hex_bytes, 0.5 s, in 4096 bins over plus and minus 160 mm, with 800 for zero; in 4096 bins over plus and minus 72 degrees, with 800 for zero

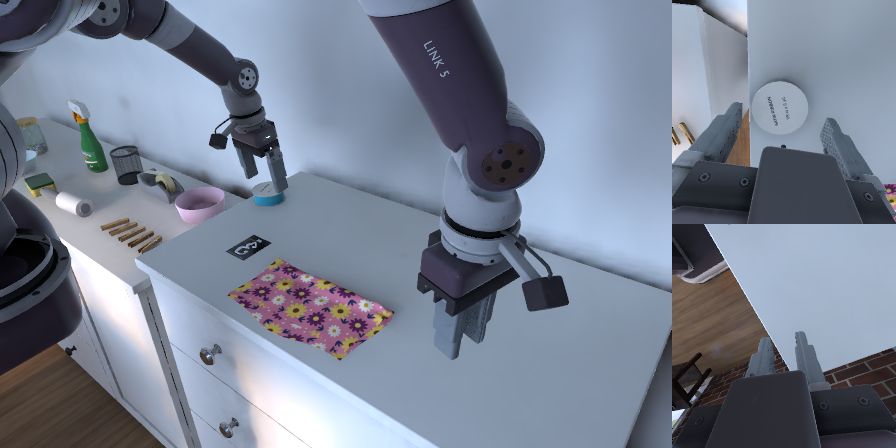R 112 388 400, -4 100 6, 82 -1 57, 28. L -173 464 962, 11 99 8, 69 -1 -72, 94. Camera 519, -3 52 85, 100 5 0

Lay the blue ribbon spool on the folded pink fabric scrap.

7F97FE800800800800B4A8047EC8468028037FC011
